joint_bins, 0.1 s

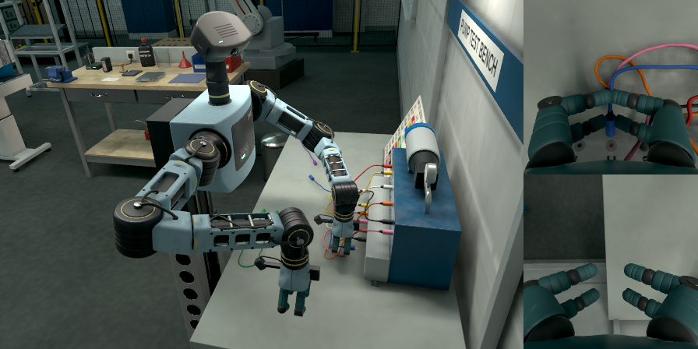R joints 69 98 -79 125 87 -80 -62, 345 -401 184, 0 0 -100, 1 100 0, 29, tips 19 -22 109, 19 23 109, -19 23 109, -19 -23 109. L joints 56 13 -85 84 57 -84 -20, 419 -11 28, 0 0 -100, 1 100 0, 0, tips 19 5 108, 19 -5 108, -19 -12 108, -19 12 108. Torso joints 811. Base. Camera 483 -1048 917, -25 83 -50, 96 26 -6

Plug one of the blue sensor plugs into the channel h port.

128 128 128 128 128 128 128 67 128 128 128 128 128 128 128 128 128 128 128 128 128 129 128 128 128 128 127 0 128 128 128 128 128 128 128 128 128 128 128 128 128 128 128 128
